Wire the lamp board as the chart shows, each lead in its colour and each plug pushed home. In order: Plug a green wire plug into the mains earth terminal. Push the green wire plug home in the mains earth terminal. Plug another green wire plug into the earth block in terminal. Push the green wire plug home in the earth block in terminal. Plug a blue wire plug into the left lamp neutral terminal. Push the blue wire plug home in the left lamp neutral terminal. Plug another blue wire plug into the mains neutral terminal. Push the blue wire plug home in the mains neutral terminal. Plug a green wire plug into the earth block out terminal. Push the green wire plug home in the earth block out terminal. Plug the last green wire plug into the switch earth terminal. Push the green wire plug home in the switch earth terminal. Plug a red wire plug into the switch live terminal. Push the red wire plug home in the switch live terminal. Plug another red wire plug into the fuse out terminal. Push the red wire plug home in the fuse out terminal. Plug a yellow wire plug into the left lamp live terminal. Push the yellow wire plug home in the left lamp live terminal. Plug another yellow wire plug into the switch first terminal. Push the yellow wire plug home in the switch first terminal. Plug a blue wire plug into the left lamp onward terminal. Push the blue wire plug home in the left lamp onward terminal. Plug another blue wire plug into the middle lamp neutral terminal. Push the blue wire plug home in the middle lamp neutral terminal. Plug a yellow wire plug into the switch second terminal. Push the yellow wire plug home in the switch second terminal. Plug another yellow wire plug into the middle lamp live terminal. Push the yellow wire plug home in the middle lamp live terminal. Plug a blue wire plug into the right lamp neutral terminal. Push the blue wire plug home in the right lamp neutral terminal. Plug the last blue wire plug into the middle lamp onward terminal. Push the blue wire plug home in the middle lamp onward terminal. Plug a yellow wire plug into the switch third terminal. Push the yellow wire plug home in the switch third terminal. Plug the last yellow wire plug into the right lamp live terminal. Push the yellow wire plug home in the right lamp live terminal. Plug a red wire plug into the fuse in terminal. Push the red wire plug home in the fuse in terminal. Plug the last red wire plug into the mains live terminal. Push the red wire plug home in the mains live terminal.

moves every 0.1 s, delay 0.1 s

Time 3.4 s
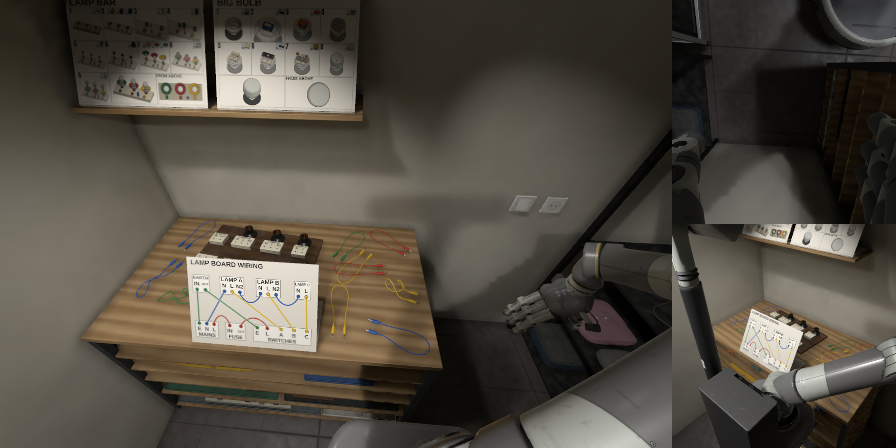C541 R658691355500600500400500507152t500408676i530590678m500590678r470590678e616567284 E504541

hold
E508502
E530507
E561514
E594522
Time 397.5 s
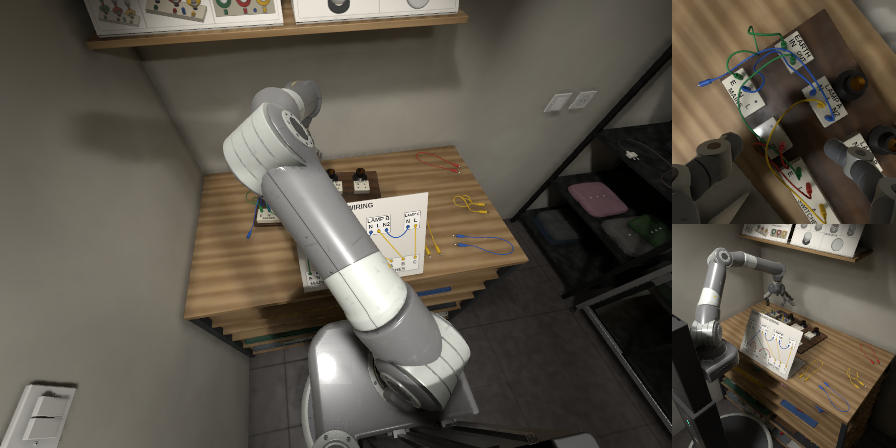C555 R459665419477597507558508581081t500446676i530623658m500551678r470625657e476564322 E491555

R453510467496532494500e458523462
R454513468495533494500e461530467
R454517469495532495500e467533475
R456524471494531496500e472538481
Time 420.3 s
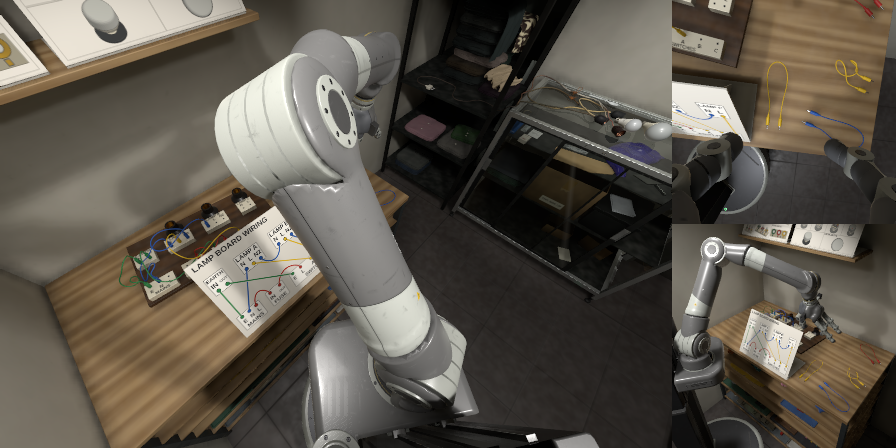C555 R506630404480597516564501577081t500446676i530625656m500551678r470624657e491539301 E491555

R501500500 B484501421
B484501423
B485501425
B486501427
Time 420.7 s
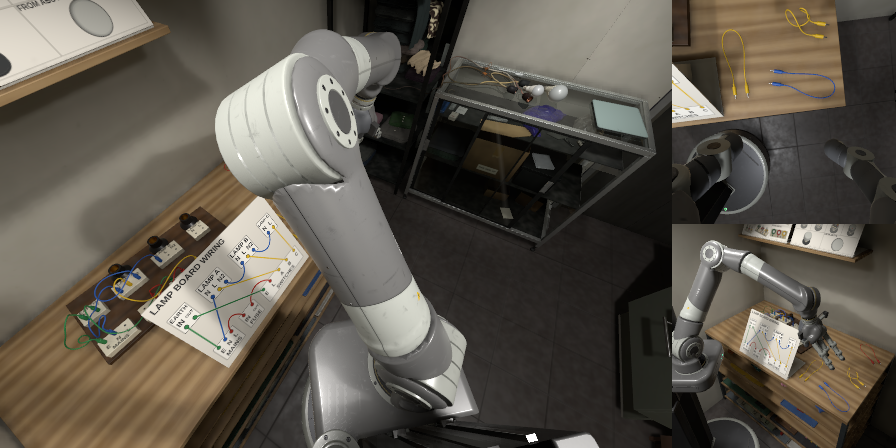C555 R506630404480597516564501577081t500446676i530625656m500551678r470624657e491539301 E491555

B487501431
B488501436
B489501442
R499500500 B489501447
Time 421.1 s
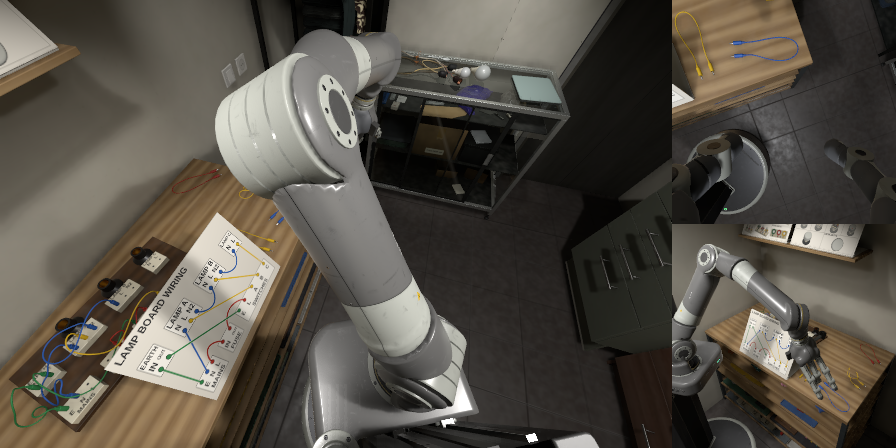C555 R506630404480597516564501577081t500446676i530625656m500551678r470624657e491539301 E491555

B491501453
R499500499 B492501460
B493501467
B495501474
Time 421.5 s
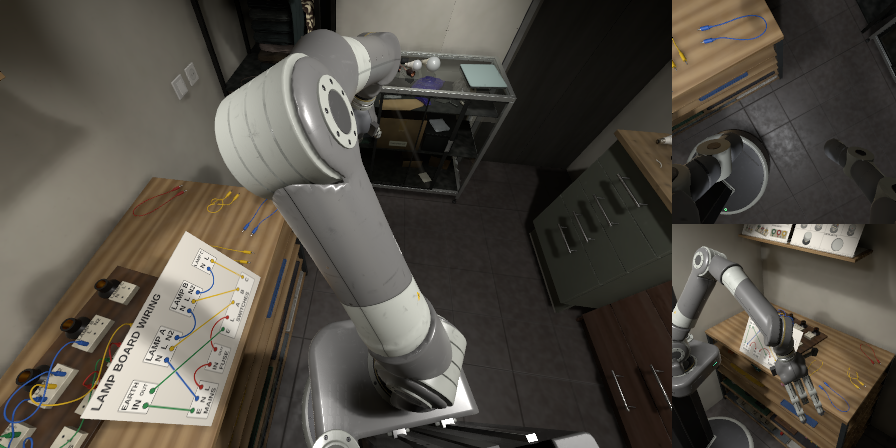C555 R506630404480597516564500577081t500446676i530625656m500551678r470624657e491539301 E491555

B497501481
R499500501500499500500 B498501489
R498500500 B501501496
B508501499
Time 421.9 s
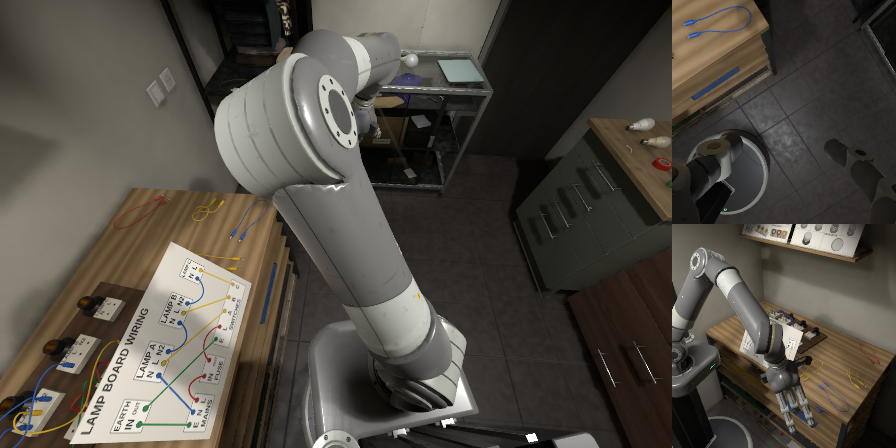C555 R506630404480597516564501577081t500446676i530625656m500551678r470624657e491539301 E491555

B520501499
B532501497
B542500494
B551500494
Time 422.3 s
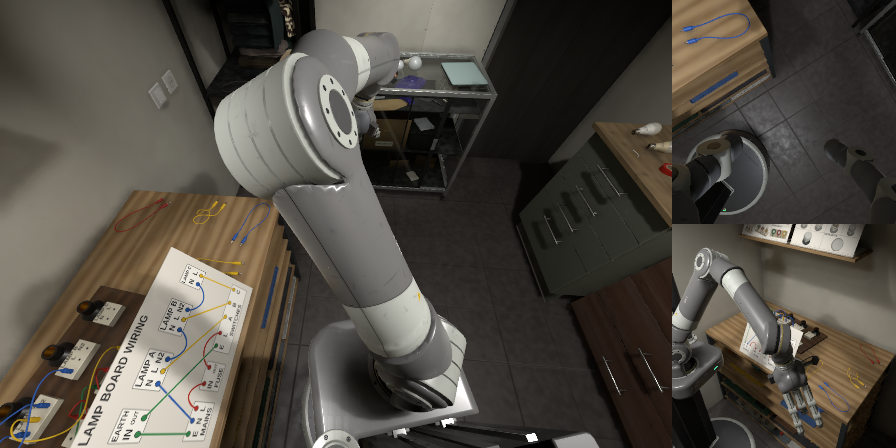C555 R506630404480597516563500577081t500446676i530625656m500551678r470624657e491539301 E491555

B558500496
R500501501500500500500 B562500496
B563500496
B562499496
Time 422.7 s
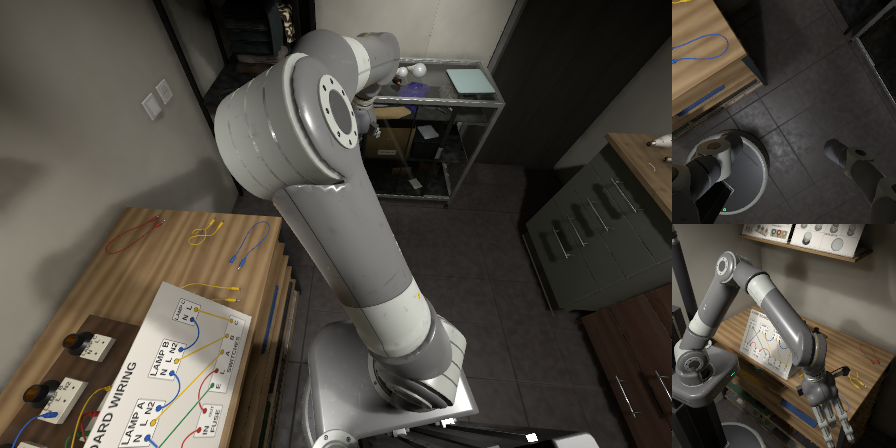C555 R506630404480597516564500577081t500446676i530625656m500551678r470624657e491539301 E491555

B558499496
B552499498
B544499499
B534499500
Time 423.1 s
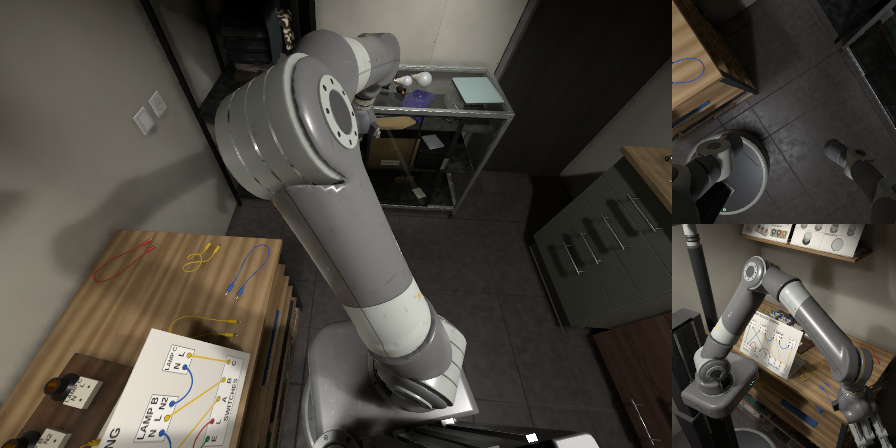C555 R506630403480597516563500577081t500446676i530625656m500551678r470624657e491539300 E491555

B522499501
B511499501
B503499505
B501499514
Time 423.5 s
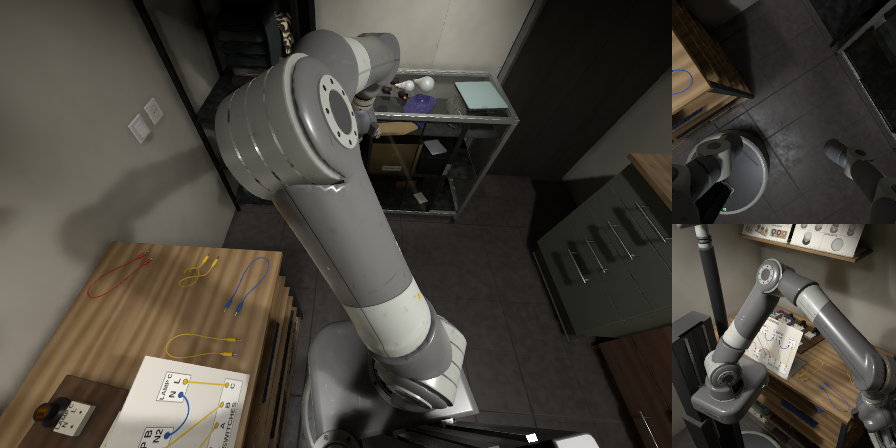C555 R506630403480597516563500577081t500446676i530625656m500551678r470624657e491539300 E491555

B503500525
R498500501 B506500535
B507500543
R499500500 B508500551
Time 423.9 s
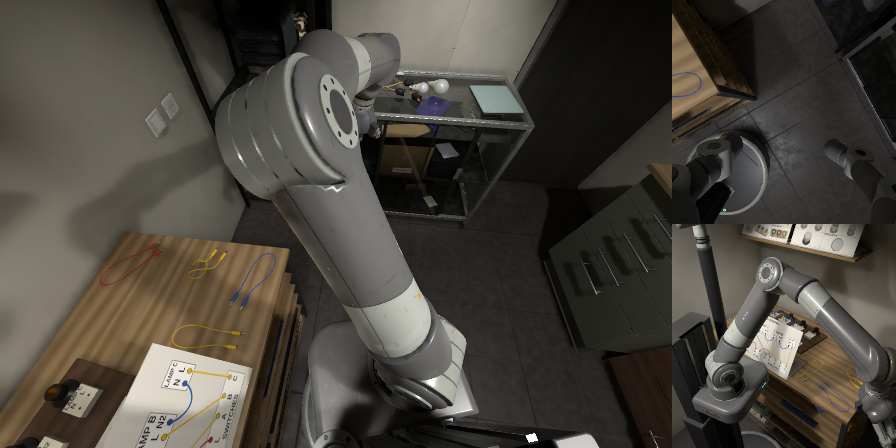C555 R506630404480597516564500577081t500446676i530625656m500551678r470624657e491539301 E491555

B510500558
R499500499 B511500564
B512500570
B513500575
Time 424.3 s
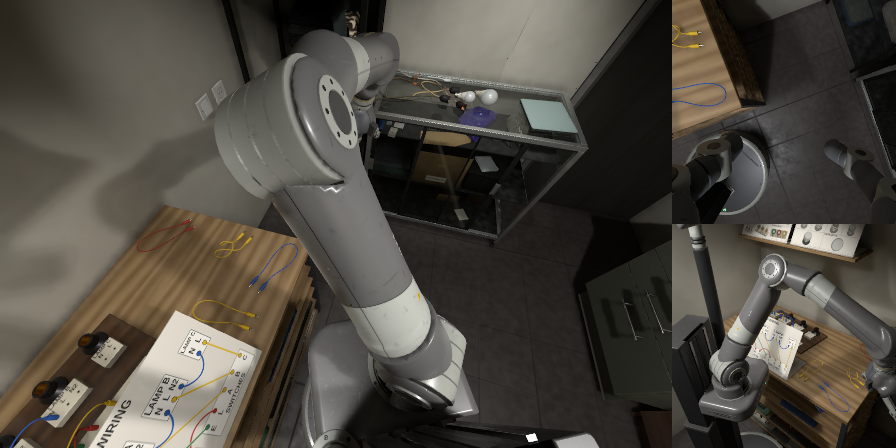C555 R505630403480597516563500577081t500446676i530625656m500551678r470624657e490539299 E491555

B513500578
B513501579
B514501580
B514501579
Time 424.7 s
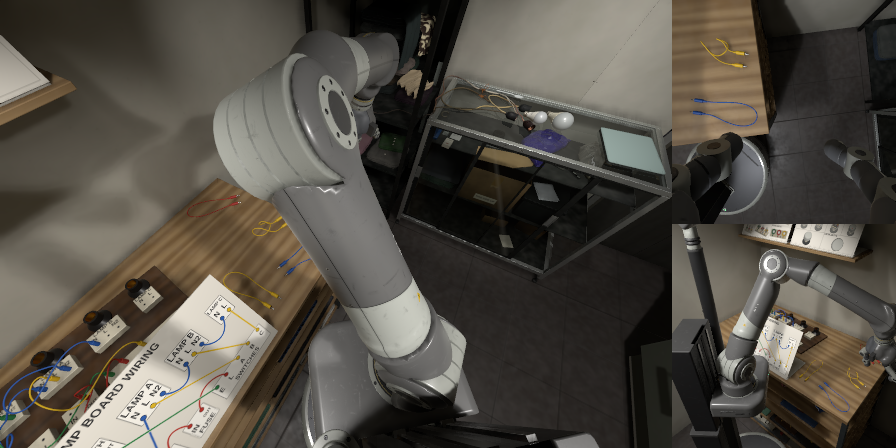C555 R505630403480597516564500577081t500446676i530625656m500551678r470624657e491539300 E491555

B513501576
B512501573
B512500567
B511500560
